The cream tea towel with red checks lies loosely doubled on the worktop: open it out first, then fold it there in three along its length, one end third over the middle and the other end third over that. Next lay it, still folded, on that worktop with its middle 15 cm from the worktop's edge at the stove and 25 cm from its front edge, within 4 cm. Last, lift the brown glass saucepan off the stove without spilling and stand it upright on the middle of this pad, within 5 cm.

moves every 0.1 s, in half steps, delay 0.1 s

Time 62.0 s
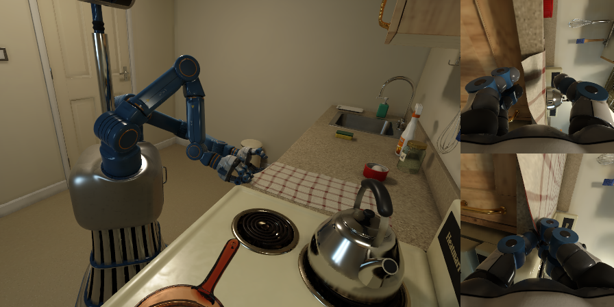C523 R521615457589530467528405489000t500495615i517508619m483508620e457527499 L542621503589507454506400497045t500535616i515467617m485467617e441615584

L515510494500498500500
L521506489
L522500486
L517492489
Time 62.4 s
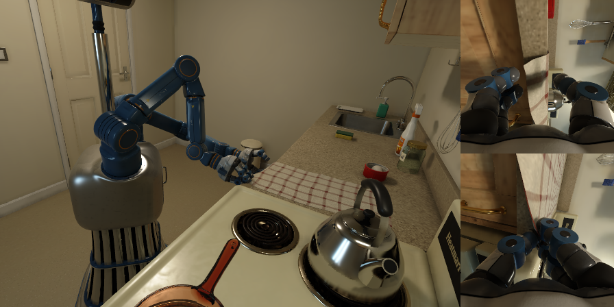C523 R521615457589530467528405489000t500495615i517508619m483508620e457527499 L545622502589507455506400497045t500535616i515467617m485467617e443616581

L509484495500498500500
L502478498
L498476500
L494476503
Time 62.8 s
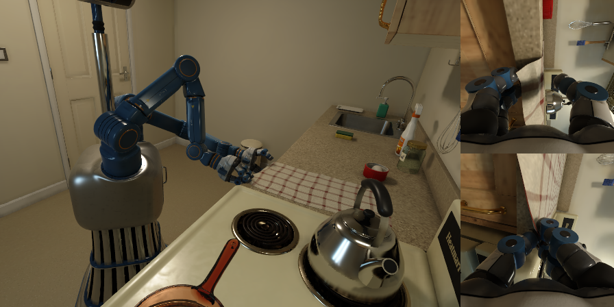C523 R521615457589530467528405489000t500495615i517508619m483508620e456527499 L548619500589507456506400497045t500535616i515467617m485467618e446613580

L492476503
L492480503
L494482503
hold
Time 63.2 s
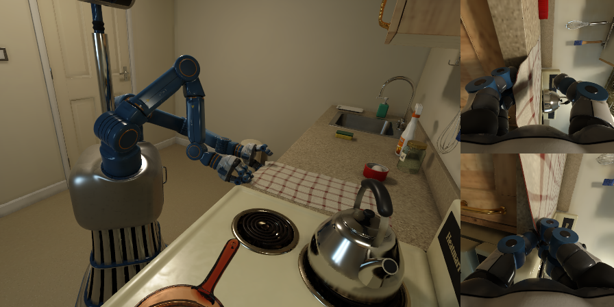C523 R521615457589530467528405489000t500495615i517508619m483508620e457527499 L547615501589507456506400497045t500535616i515467617m485467617e446610582

L498496500
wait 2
Lt500497500i500503500m500503500
Lt500495500i500505500m500505500
Li500505500m500505500
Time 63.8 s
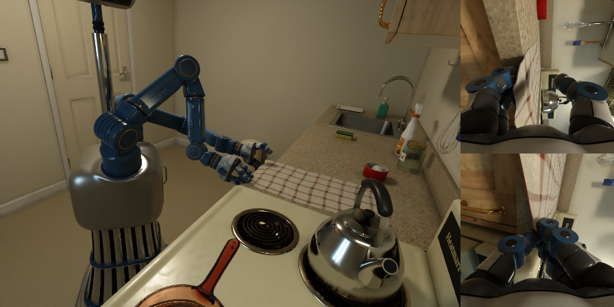C523 R521615457589530467528405489000t500495615i517508619m483508620e457527499 L546613501589507456506400497044t500534616i515467617m485467617e446609583

Lt500495500i500505500m500505500
Lt500495500i500505500m500505500
Lt500495500i500505500m500505500
Lt500495500i500505500m500506500
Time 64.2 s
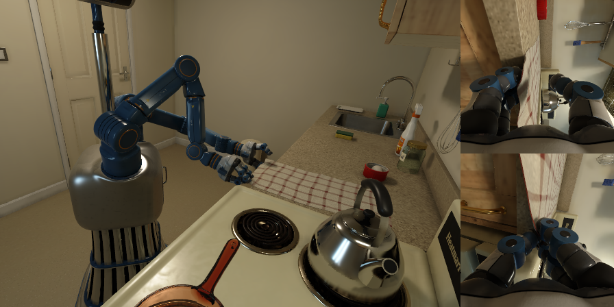C523 R521615457589530467528405489000t500495615i517508619m483508620e457527499 L546613501589507456506400497033t500529616i515472618m484473618e446609583

Lt500495500i500505500m500506500
Lt500495500i500506500m500506500
Lt500495500i500506500m500506500
Lt500495500i500506500m500506500
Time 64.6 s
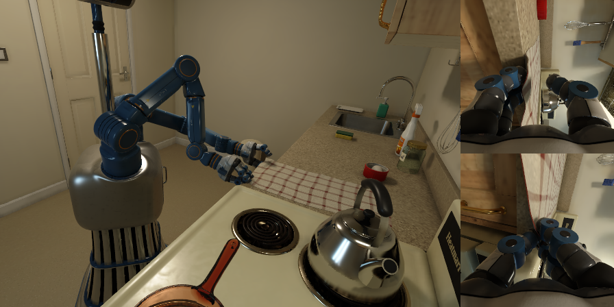C523 R521615457589530467528405489000t500495615i517508619m483508620e457527499 L546613501589507456506400497023t500523616i515478618m484478618e446609583

Lt500495500i500506499m500506499
Lt500495500i500506500m500507500
Lt500495500i500507501m500507502
Lt500495500i500507503m500507502
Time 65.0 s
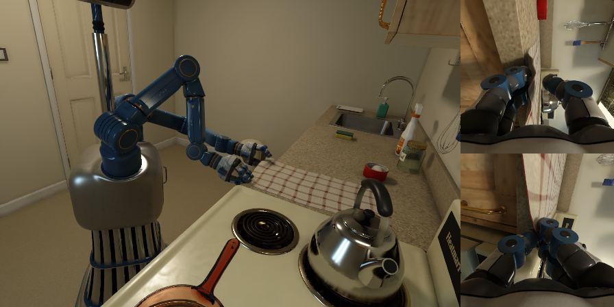C523 R521615457589530467528405489000t500495615i517508619m483508620e457527499 L546613501589507456506400497013t500519616i515483618m484484618e446609583

Lt500495500i500508501m500508500
Lt500495500i500508499
Lt500495500m500506498
Lt500494500i500505498
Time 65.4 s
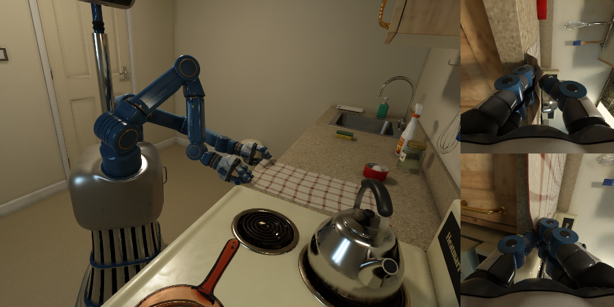C523 R521615457589530467528405489000t500495615i517508619m483508620e457527499 L546613501589507456506400497000t500513616i515490621m484491620e446609583

L500500500500500502500t500494500
L500502500501500504500t500494499
L500504500503500506500t500497499
L500504498503500506500t500499499m500499501
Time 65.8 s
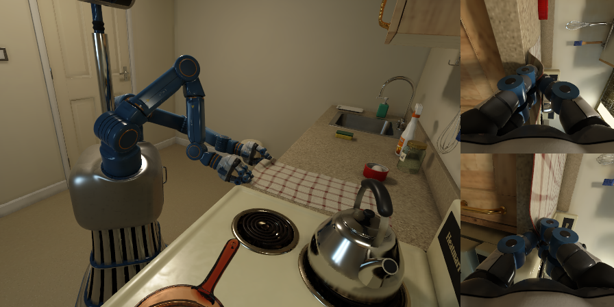C523 R521615457589530467528405489000t500495615i517508619m483508620e457527499 L546613501589508456508400497000t500509617i516492620m484492620e446608583

L500504498503500506500t500496498i499500500m501500500
L500504500503500506500t500493496i499502499m501503499
L500504500503500506500t500490494i499505497m501505497
L500502500503500506500t500489493i499506497m500507497
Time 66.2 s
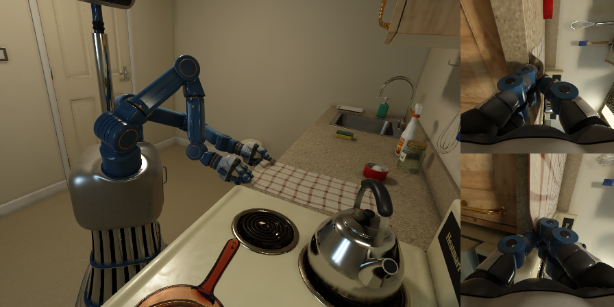C523 R521615457589530467528405489000t500495615i517508619m483508620e457527499 L547614501589513456512401495000t500508617i516492620m484492620e448604583

L500502500503500506500
L500504498503500506500t500490494
L500504500503500506500
L498504500503500506500
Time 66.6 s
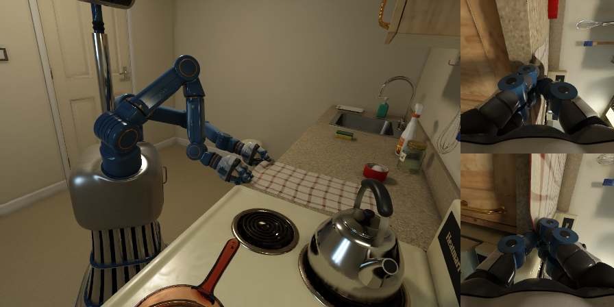C523 R521615457589530467528405489000t500495615i517508619m483508620e457527499 L547615501588518456516402493000t500506616i517493619m483492620e449600584

L498504500
L498504500i498505497
L498506500
L498506500
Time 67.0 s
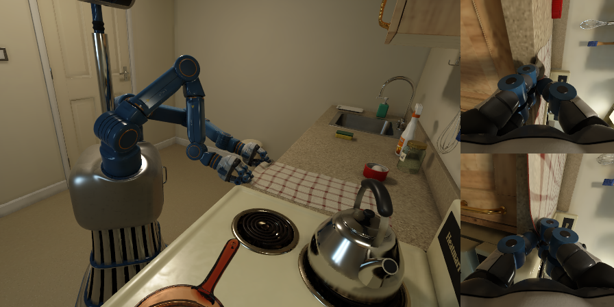C523 R521615457589530467528405489000t500495615i517508619m483508620e457527499 L547616501588521456519402491000t500506616i517493619m483491620e450598584

L498504500
L498504500
hold
hold
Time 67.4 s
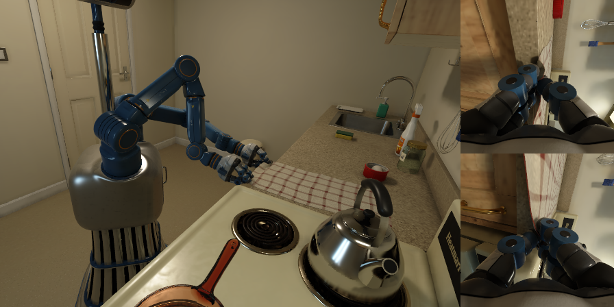C523 R521615457589530467528405489000t500495615i517508619m483508620e457527499 L546618501588521456519402491000t500505616i518494619m483491620e449599584

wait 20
R498500500 L498498500
R487498508500502500500 L489496508500504502500
R474498516500506498500 L476494516503506504500
R463496524499508496500 L465492524503508504500
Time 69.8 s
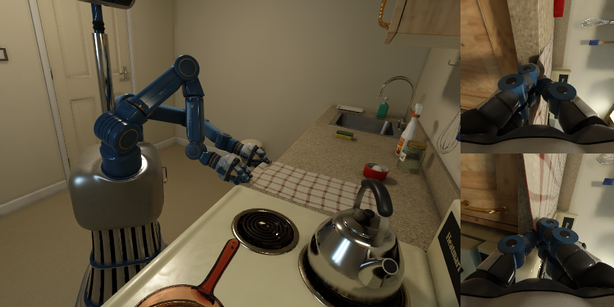C523 R519615458589530466528405489000t500495615i517508619m483508620e456527500 L545617502587522455520402491000t500505616i518494619m483492620e449598585

R458496527497510496500 L458490529503510506500
R456498529497510496500 L454490531503510506500
R454496529499510496500 L454492529503510506500
R454498527499510496500 L454494527503510504500
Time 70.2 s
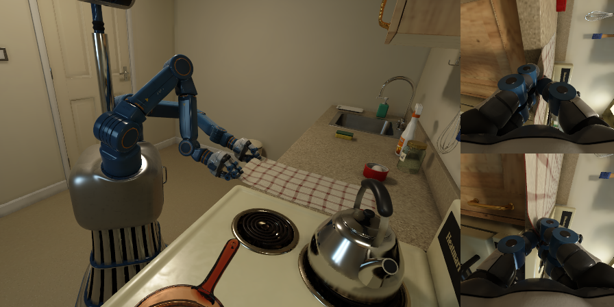C523 R511615463587527460525404488000t500495615i517508619m483508620e448527507 L536616508583525450522403487000t500505616i518494619m483492620e443591594

R454498527498510498500 L454494527503510504500
R454498527498512498500 L454496527502512502500
R454500527500512498500 L454498527500512500500
R453500525500512498500 L455498525500510500500
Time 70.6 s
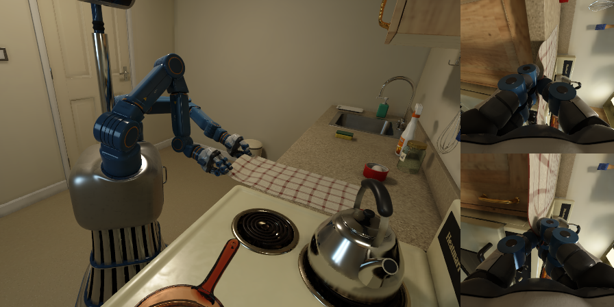C523 R500614470584525452522403487000t500495615i517508619m483508620e439527513 L525614515578528443523404484000t500505616i518494619m483492620e435585603

R455500525500510498500 L457498523500510498500
R465500520500508500500 L465500520498510498500
R476500514498506500500 L476500514
R489500506 L489500506500504500500
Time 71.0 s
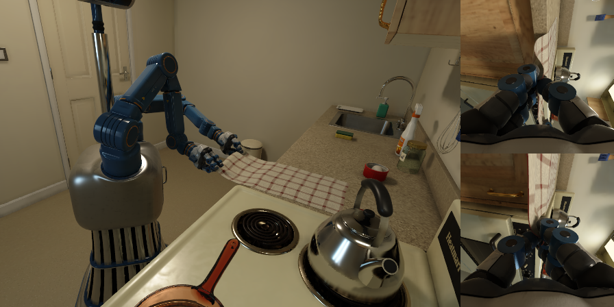C523 R491614475581524446520403486000t500495615i517508619m483508620e431527517 L516614520574527438521404483000t500505616i518494619m483492620e427584610

hold
hold
hold
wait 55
R492490501 L494490501500498500500
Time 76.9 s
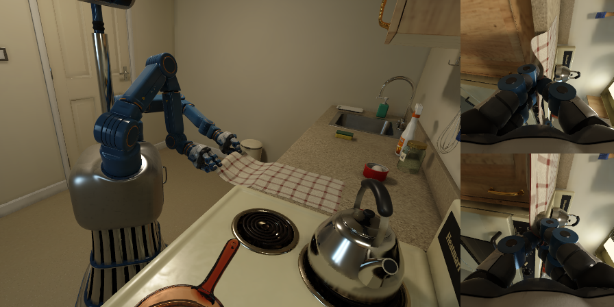C523 R490614476580524445520403487000t500495615i517508619m482508620e430527517 L515615520573527437521404483000t500505616i518494619m483492620e425583610

R492480499502498502500 L492480499
R512466486505494505500 L510466486503494504500
R538454474505492507500 L538456474505492505500
R556452467505490509500 L556452467505490505500
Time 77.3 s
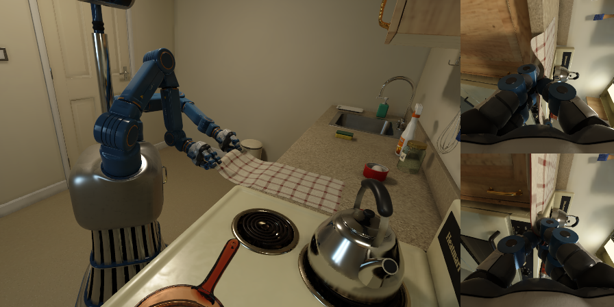C523 R490610475581526448522404485000t500495615i517508619m482508620e429521512 L516610520574528439522404483000t500505616i518494619m483492620e427578610

R560454466505490509500 L560452466505488505500
R559462464505490509500 L560460466505488505500
R563474462505490509500 L563472464503490506500
R570486459506490511500 L571486461503490506500
